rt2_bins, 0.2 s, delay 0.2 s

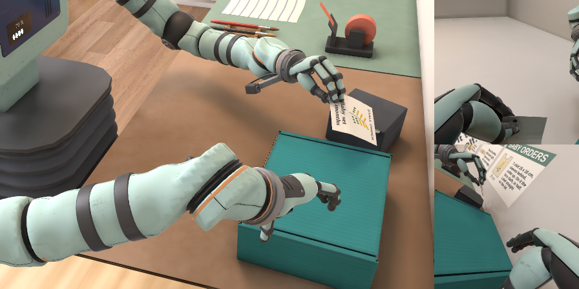R 633 -234 149, 11 24 -96, 72 65 25, 81, tips 13 -11 103, 18 89 104, 3 90 105. L 652 33 174, 69 -61 -39, -29 26 -92, 0, tips 13 -34 104, 17 -45 104, 4 -42 105. Base. Camera 657 -693 642, -22 74 -63, 96 28 0

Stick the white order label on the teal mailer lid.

0 128 128 128 128 128 128 0 128 128 128 128 128 128 128 128 128 123 113 127 126 127 104 255 128 128 128 128 128 128 128 128 128 128 128 128
